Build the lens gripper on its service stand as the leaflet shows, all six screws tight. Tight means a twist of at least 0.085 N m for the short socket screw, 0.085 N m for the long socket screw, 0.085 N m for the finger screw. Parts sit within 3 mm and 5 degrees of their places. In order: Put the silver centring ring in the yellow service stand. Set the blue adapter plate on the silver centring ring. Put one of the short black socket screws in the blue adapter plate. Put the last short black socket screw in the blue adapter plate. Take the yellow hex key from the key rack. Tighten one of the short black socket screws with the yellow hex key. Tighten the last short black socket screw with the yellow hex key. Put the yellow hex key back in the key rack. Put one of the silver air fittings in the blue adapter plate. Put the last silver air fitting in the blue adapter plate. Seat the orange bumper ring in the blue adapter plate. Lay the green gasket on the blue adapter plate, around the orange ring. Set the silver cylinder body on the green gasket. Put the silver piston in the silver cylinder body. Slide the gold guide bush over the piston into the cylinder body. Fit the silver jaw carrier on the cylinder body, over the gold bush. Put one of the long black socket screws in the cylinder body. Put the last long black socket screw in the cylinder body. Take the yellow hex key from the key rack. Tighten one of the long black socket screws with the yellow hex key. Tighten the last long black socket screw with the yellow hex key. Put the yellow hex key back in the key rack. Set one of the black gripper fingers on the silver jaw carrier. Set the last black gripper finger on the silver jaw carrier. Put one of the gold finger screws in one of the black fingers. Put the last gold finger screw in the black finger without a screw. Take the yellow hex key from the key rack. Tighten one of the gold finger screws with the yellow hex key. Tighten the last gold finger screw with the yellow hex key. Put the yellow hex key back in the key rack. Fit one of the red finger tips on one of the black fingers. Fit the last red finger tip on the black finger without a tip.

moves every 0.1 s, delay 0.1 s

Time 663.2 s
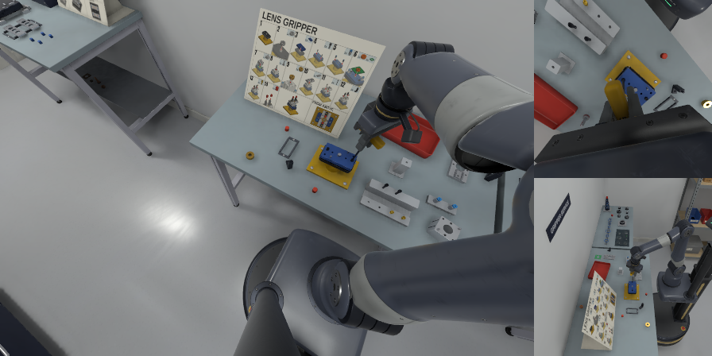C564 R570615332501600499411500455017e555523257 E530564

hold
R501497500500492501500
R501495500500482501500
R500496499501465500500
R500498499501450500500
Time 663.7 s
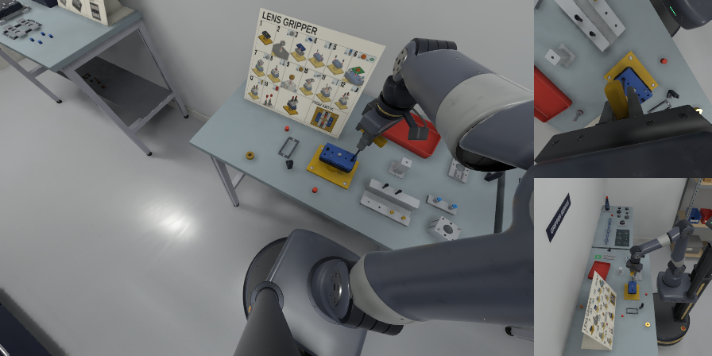C564 R571614332501600499421500438017e555523257 E530564

R500499500500444500500
R501499500500442500500
R501500500500441500500
R500500499500442500500
R500500499500442500500
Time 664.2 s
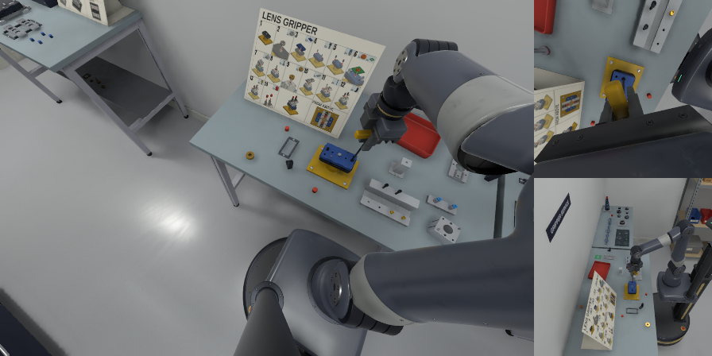C564 R571614332501600501516501401017e555523256 E530564

R500499500500442500500
R500499500500442500500
R500500499500441500500
R500500499500441500500
R500500499500443500500
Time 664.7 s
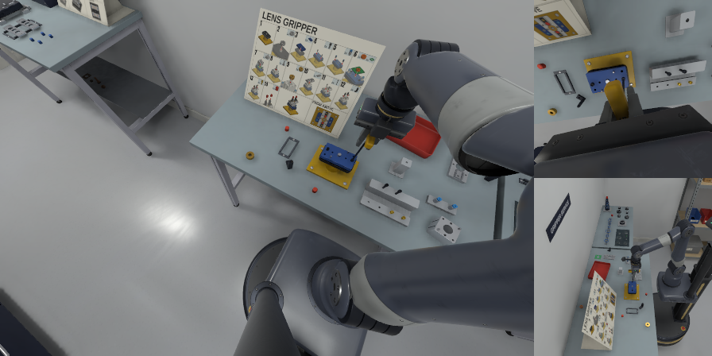C564 R570614332500600501596501470017e555523256 E530564

R500500499500443500500
R500499499500441500500
R500499499500441500500
R500500499500442500500
R501500500500441500500
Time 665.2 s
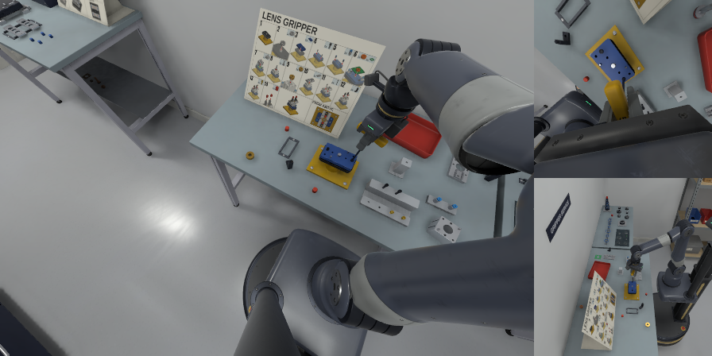C564 R570614332498600500570501571017e555523256 E530564

R501499500500441500500
R500499499500442500500
R500500499500442500500
R501500498501442500500
R501500499501441500500
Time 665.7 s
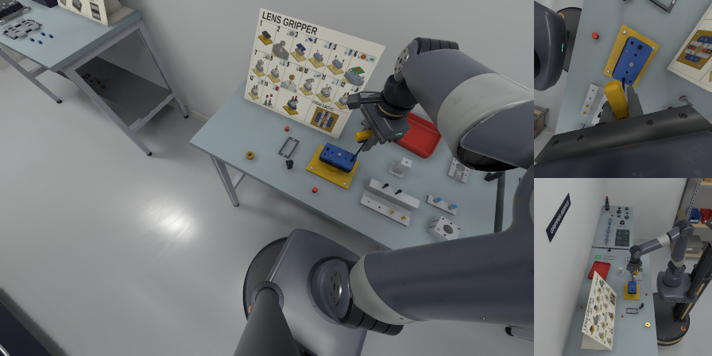C564 R570614332499600499468501595017e555523257 E530564

R501499500500442500500
R500500500500447500500
R500502499500469500500
R500503499500495500500
R501502499500512501500
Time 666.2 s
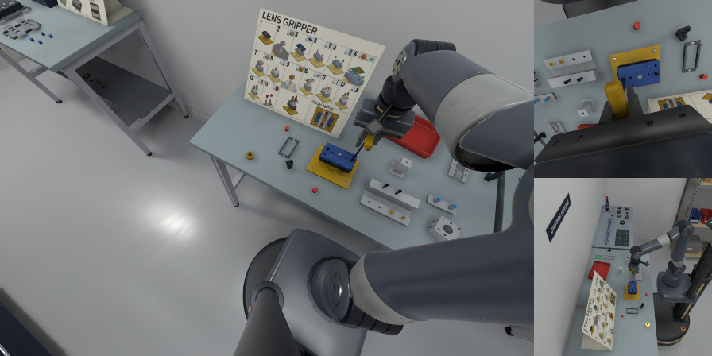C564 R570614332500600498409501541017e555523257 E530564

R501501499500524501500
R500500500500538500500
R499500499500551499500
R500500499500555500500
R501500499500556501500
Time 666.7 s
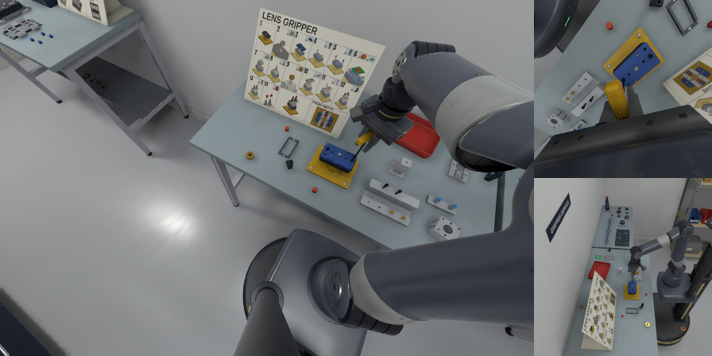C564 R570615332499600499454500589017e555523257 E530564

R500500500499557500500
R500500500499558500500
R501500500499557500500
R500500499500557500500
R500500499500557500500
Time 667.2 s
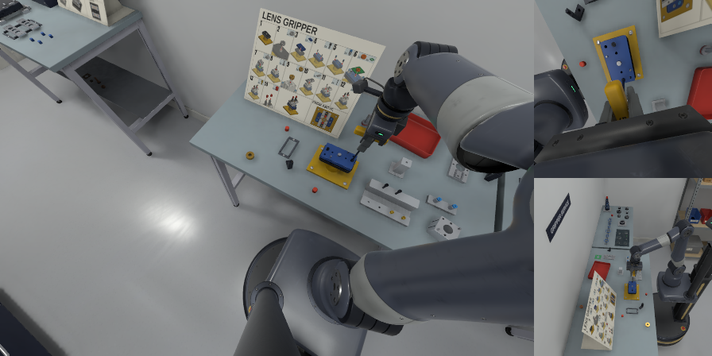C564 R570615333498600500557501582017e555523257 E530564

R500499499500557500500
R501499500499557501500
R501500499499557501500
R500499499500557500500
R500499499500557500500
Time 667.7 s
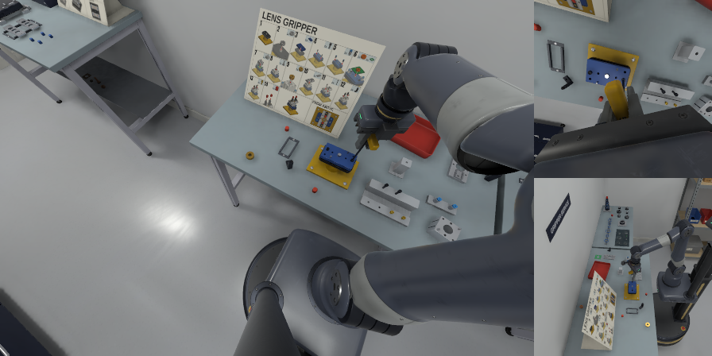C564 R570615333499600501599501490017e555523257 E530564

R501499499500558501500
R501499499500558501500
R500499499500558500500
R500499499500557500500
R500499499500557501500
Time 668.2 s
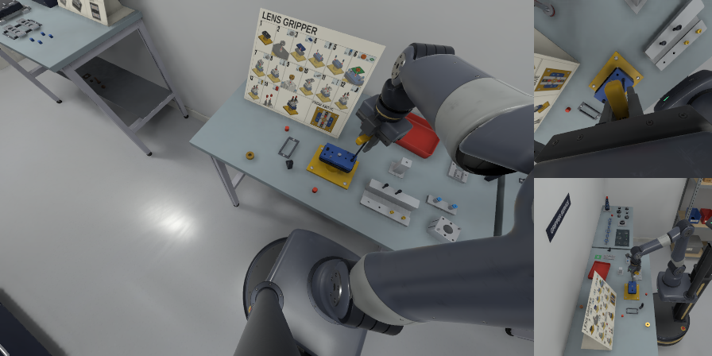C564 R570615332501600501537500407017e555523256 E530564

R500499499500557501500
R500500499500557501500
R500500499500558500500
R500500499500557500500
R500499499500553500500
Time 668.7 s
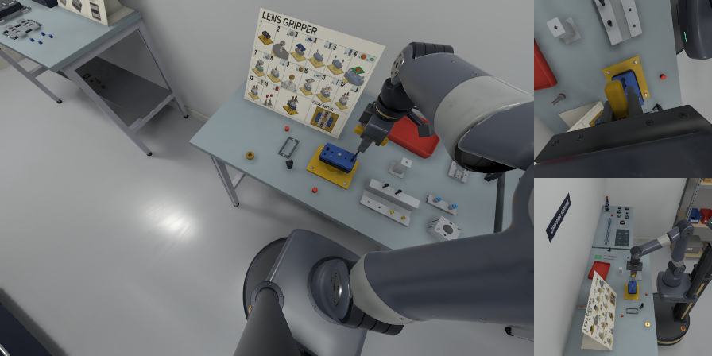C564 R571615332501600499435500424017e555523257 E530564

R500499500500533500500
R500499500500512500500
hold
hold
R501497499501492501500
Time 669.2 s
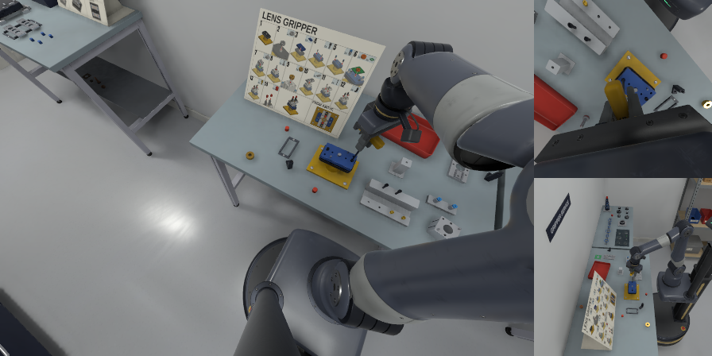C564 R570615332501600498411500455017e555523258 E530564

R501495499501482501500
R500495499501465500500
R500498500500450500500
R500499500500443500500
R500500500500443500500
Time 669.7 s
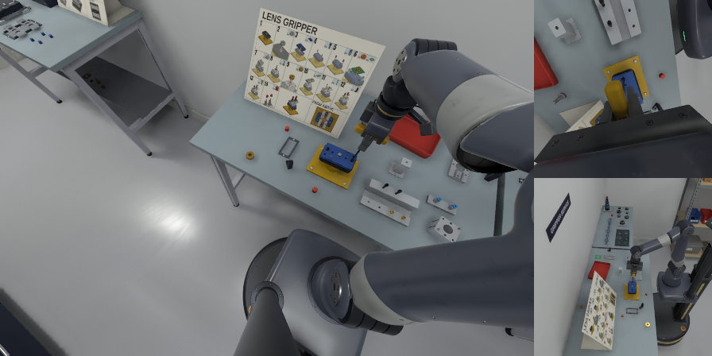C564 R571614332501600500453500412017e555523257 E530564

R500500500500442500500
R500500500500442500500
R501499500500442501500
R501499499500442501500
R500500499500442500500
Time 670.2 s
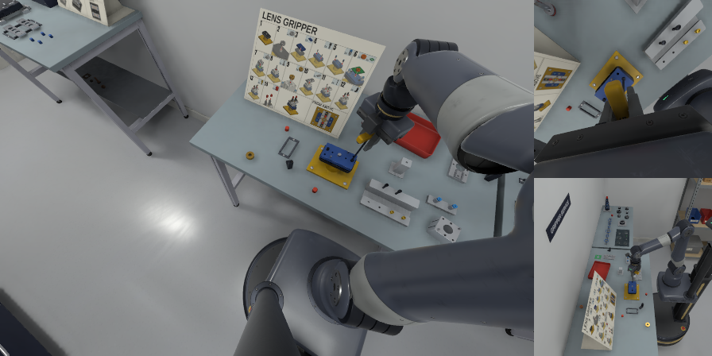C564 R571614333500600501557501418017e555523256 E530564

R500500499501442500500
R500500500500442500500
R500499499500441500500
R500499499500442500500
R500500499500442500500
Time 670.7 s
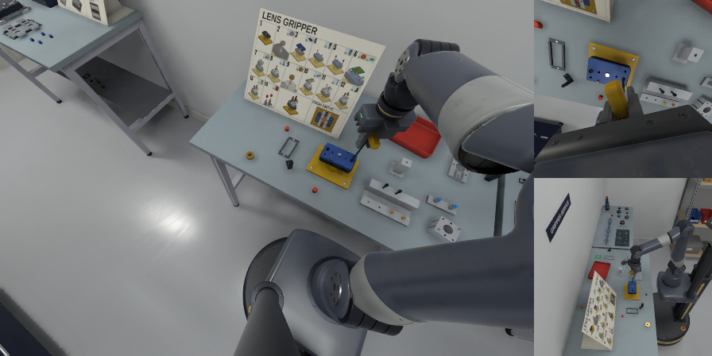C564 R570614332499600501599501514017e555523256 E530564

R500500499500442500500
R500499499500442500500
R500499499501442500500
R500500499501442500500
R501500499500442500500
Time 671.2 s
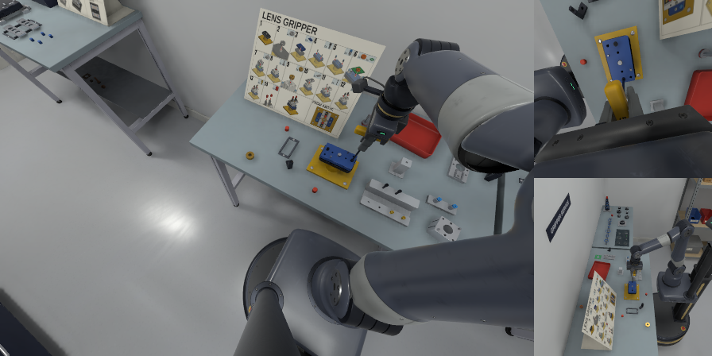C564 R570614332498600500533501594017e555523257 E530564

R501500499500441500500
R500500499500442500500
R500499499500442500500
R501499499500441500500
R502500500500446501500
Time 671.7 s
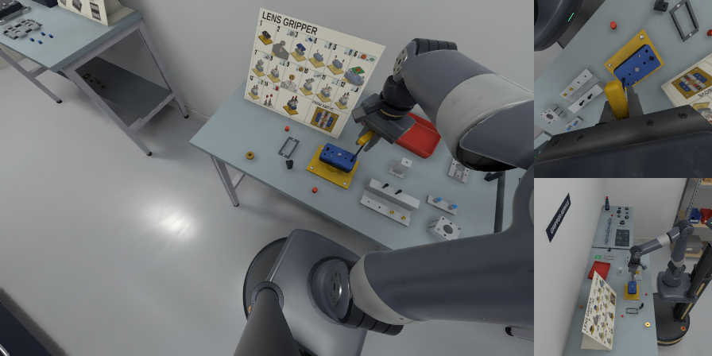C564 R570614332499600498431501572017e555523257 E530564

R501502500500469501500
R500503499501495500500
R500502498501513500500
R500500499500524500500
R500500500499538500500
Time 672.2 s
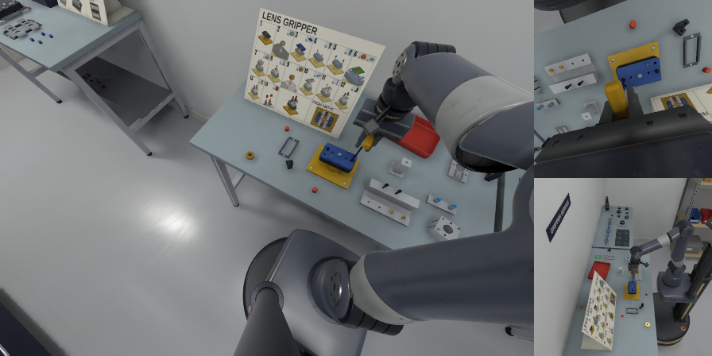C564 R570615332499600499415500553017e555523257 E530564

R500500499500550500500
R500500500500555500500
R500500499500557500500
R500500500499557500500
R500500499500557500500
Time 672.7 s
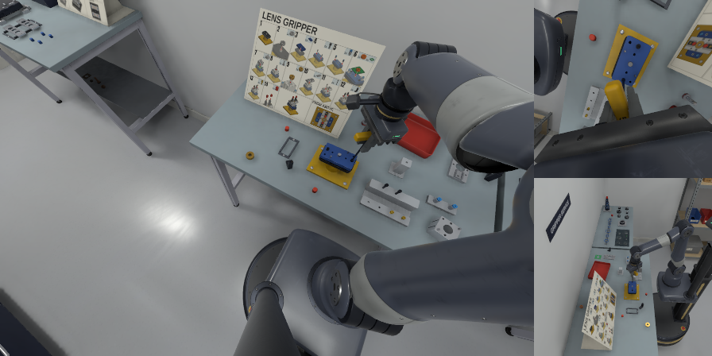C564 R570615332498600500495500600017e555523257 E530564

R500500499500557500500
R500500499500557500500
R501500500499558501500
R501500500499558501500
R501500499499557501500
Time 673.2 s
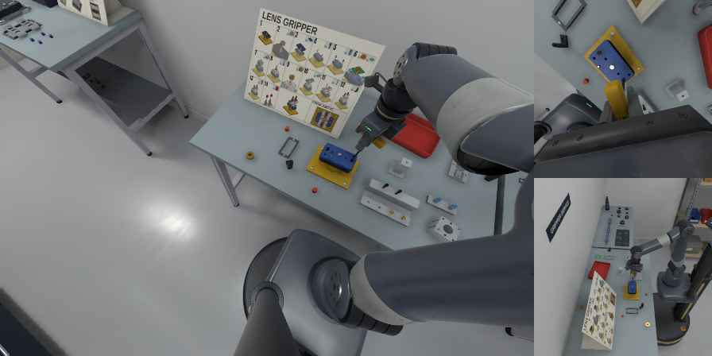C564 R570615333498600501586501551017e555523257 E530564

R500500499500557500500
R500500499500556500500
R500500499499557500500
R501500499500557501500
R501500499500557501500
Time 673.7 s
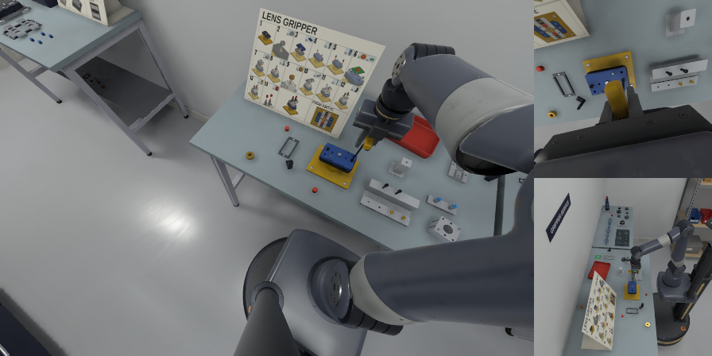C564 R570615333500600501586500449017e555523257 E530564

R501500499500558501500
R500500499500557500500
R500500499500557500500
R500500499500558500500
R500500499500557501500
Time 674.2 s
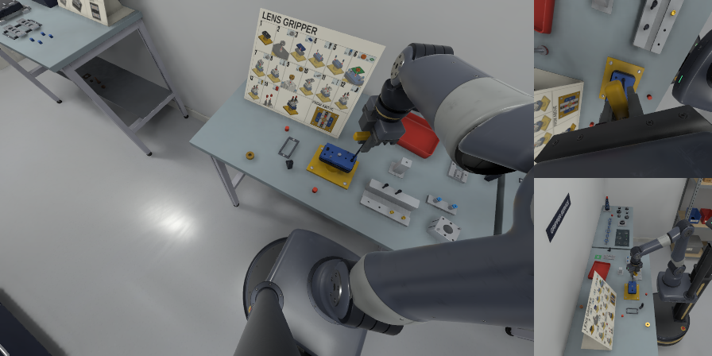C564 R571615332501600500494500400017e555523257 E530564

R500500499500556501500
R500500499500558500500
R500500499500553500500
R500500500500533500500
R500500500500512500500
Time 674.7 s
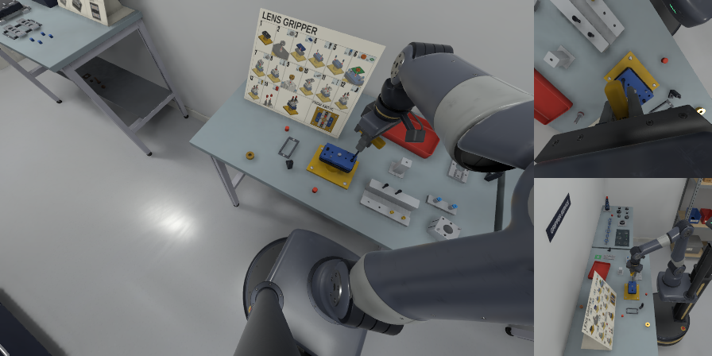C564 R571615332501600499413500451017e555523258 E530564

hold
hold
R501497499501492501500
R501495499501482501500
R500495499501465500500
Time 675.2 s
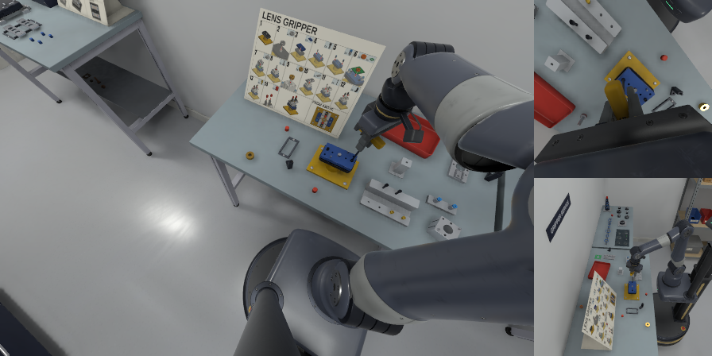C564 R571615332500600499415500448017e555523257 E530564

R500498500500450500500
R500499500500443500500
R501500500500442500500
R500500500500442500500
R500500500500442500500
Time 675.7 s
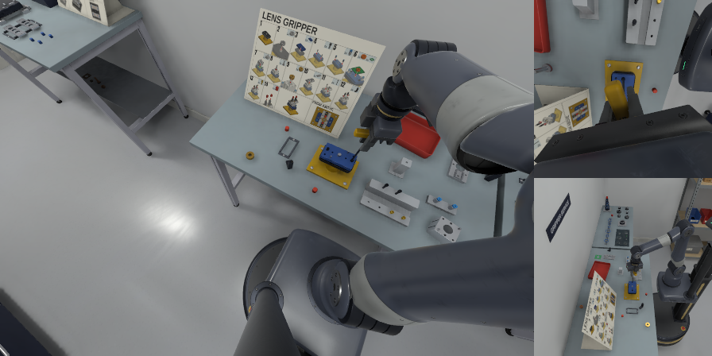C564 R571614332501600500495500400017e555523256 E530564

R500499500500443500500
R500499499500443500500
R501500500500441501500
R501500500500442501500
R500499499500442500500
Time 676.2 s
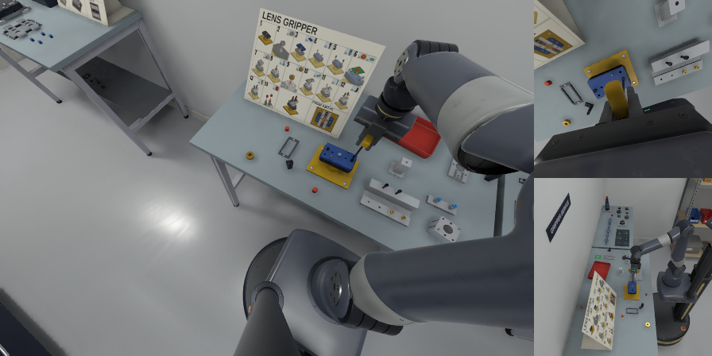C564 R571614333499600501586501450017e555523256 E530564

R500499498501441500500
R500500498501442500500
R500500500500443500500
R500500500500442500500
R500500499500442500500
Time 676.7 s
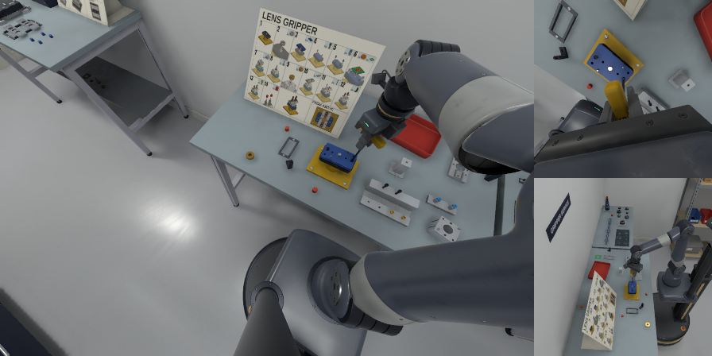C564 R570614333498600501584501554017e555523256 E530564

R500499499500442500500
R500499500500441500500
R501500499501442500500
R501500498501442500500
R501499498501442500500
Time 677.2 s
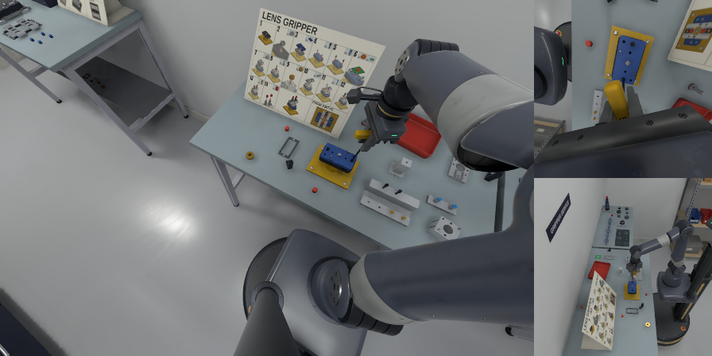C564 R570614332498600499489501599017e555523257 E530564

R500499500500442500500
R500500500500442500500
R500500500500446500500
R501500499500466500500
hold
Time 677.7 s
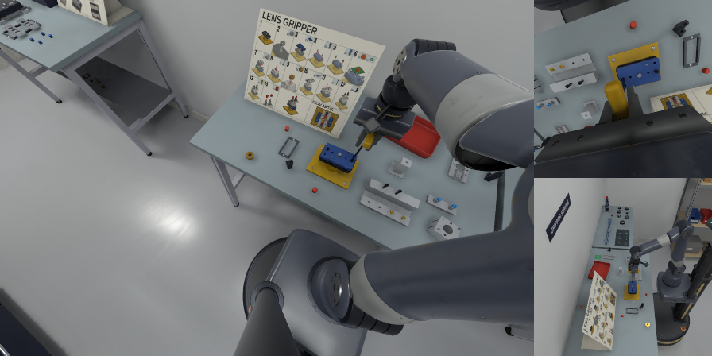C564 R570614332500600498409500542017e555523257 E530564

hold
R500499499
hold
R500501499500502500500
R500503500500506500500
R500503500500514500500
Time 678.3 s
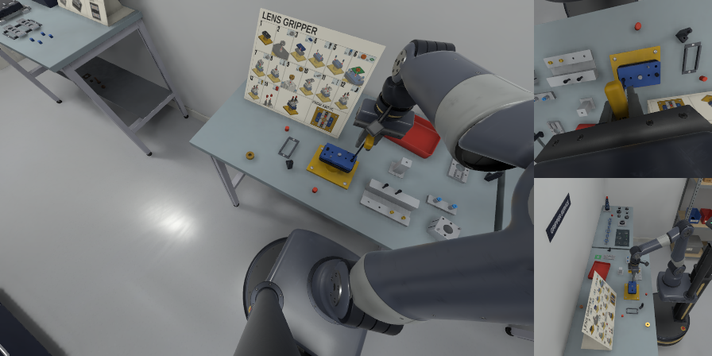C564 R570615332500600498409501541017e555523258 E530564

R500501499500524500500
R500500499501537500500
R500499499501549500500
R501499499500554501500
R501499499500555501500
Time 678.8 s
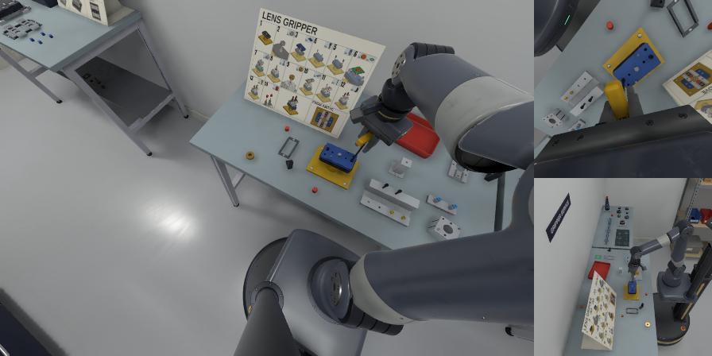C564 R570615332499600499453500588017e555523257 E530564

R500499500499555500500
R500499500499555500500
R500499500499555500500
R500499499500555500500
R500499499500556500500
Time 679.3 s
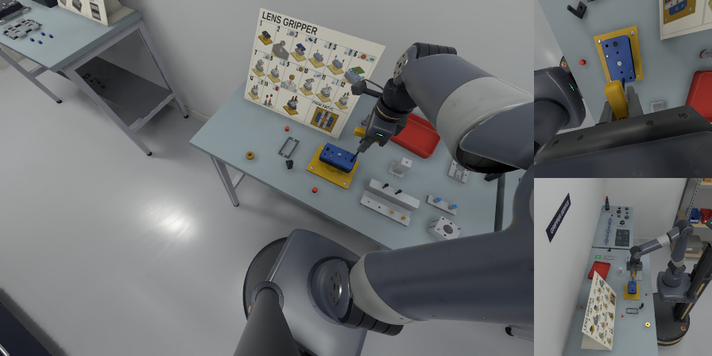C564 R570615332498600500552501585017e555523257 E530564

R500499499500555500500
R501499499499555501500
R501499499499555501500
R501499499499556501500
R500499499500555500500
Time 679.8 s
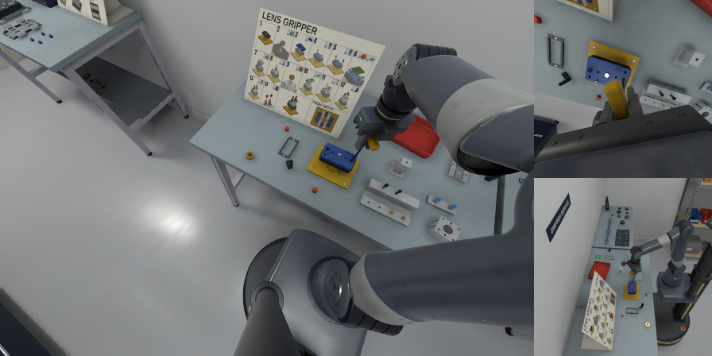C564 R570615333499600501600501497017e555523257 E530564

R500499499500555500500
R501499499500555501500
R500499499500556501500
R500499499500554501500
R499499499500545500500
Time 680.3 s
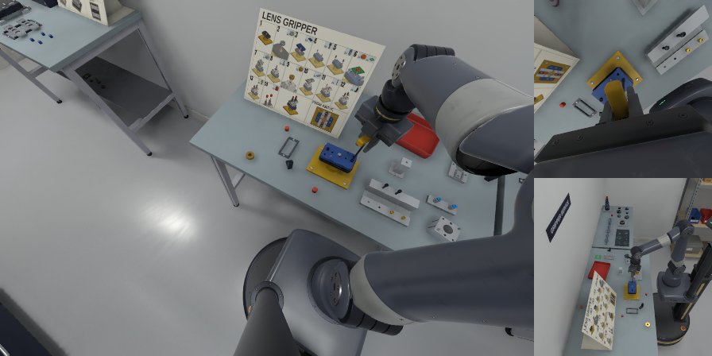C564 R571615332501600501547501412017e555523257 E530564

R500499499500536501500
R500499499500532501500
R500499499500531501500
R499499499500531500500
R500499499500531501500
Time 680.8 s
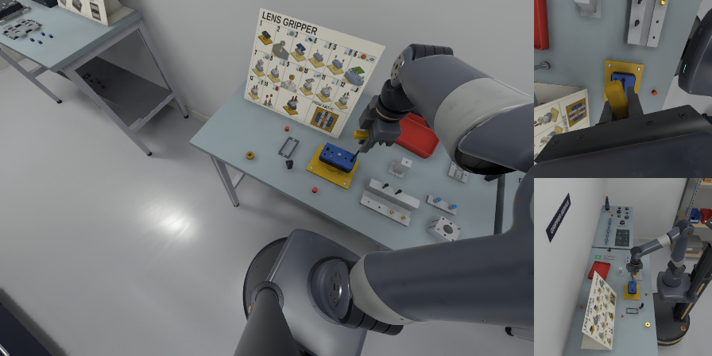C564 R571616332501600500482500402017e555523257 E530564

R500499499500531501500
R500499499500531501500
R500499499500531500500
R500499500500531500500
R500499500500532500500
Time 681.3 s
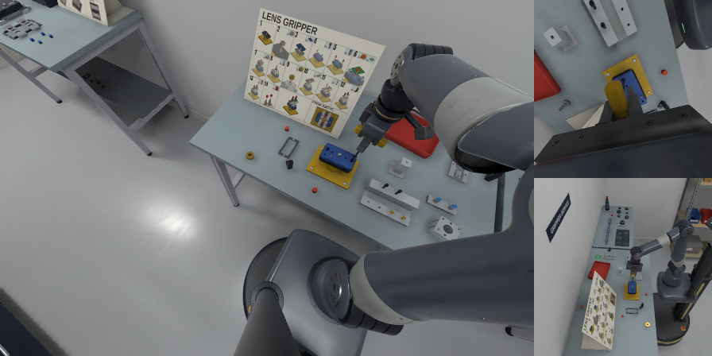C564 R571616332501600499430500429017e555523257 E530564

R500499500500531500500
R500499499501531500500
R500499499501531500500
R500499499501531500500
R500499500500529500500
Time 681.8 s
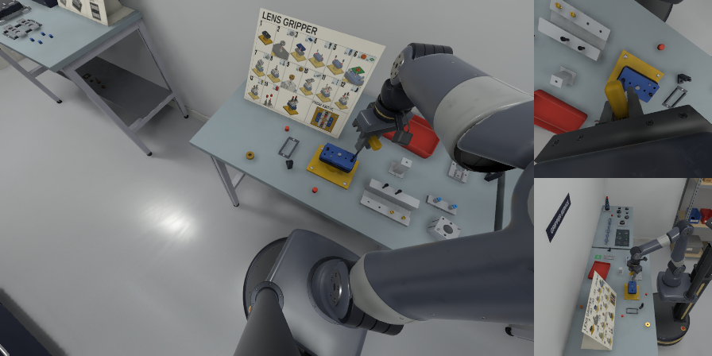C564 R570616332500600499402500480017e555523258 E530564

R500499500500518500500
hold
hold
R501497499501492501500
R501494499501482501500
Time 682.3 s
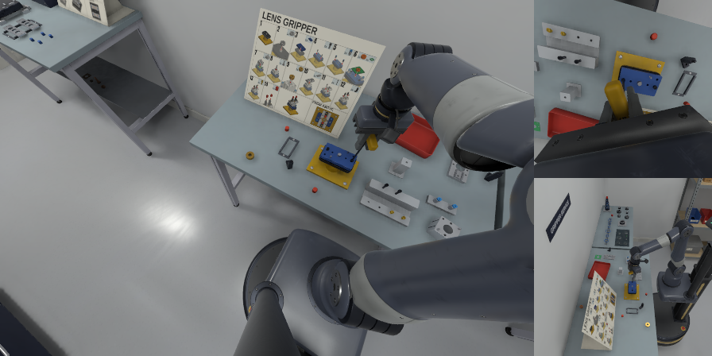C564 R570615332500600498400500500017e555523258 E530564

R501495500500466500500
R501499500500452500500
R500500500500445500500
R500499499501443500500
R500500499501443500500
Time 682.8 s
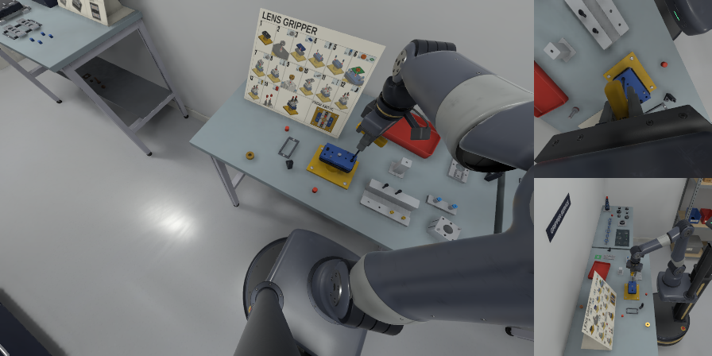C564 R570614332501600499429500429017e555523257 E530564

R501500500500444500500
R501500500500444500500
R500500500500443500500
R500499499500443500500
R500499499500447500500
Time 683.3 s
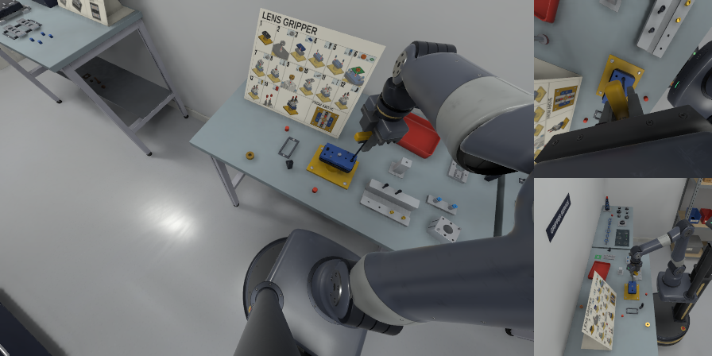C564 R570614332500600501528501404017e555523256 E530564

R500500499500467500500
R500500500500488500500
hold
hold
R501501499500503500500
R501503499500507500500
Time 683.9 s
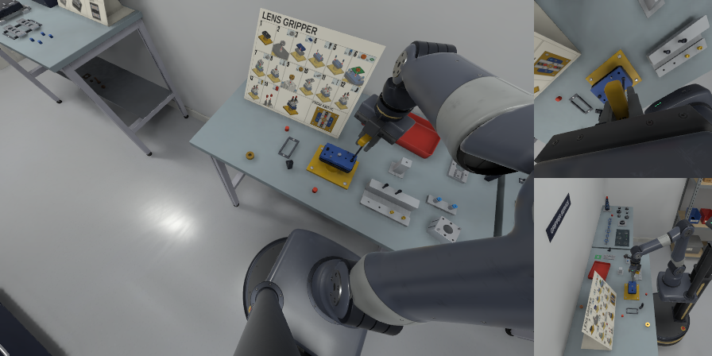C564 R570614333500600501564501423017e555523256 E530564

R500503499500514500500
R500501500500522500500
R501500499500527501500
R501500499500529501500
R500500499500529500500
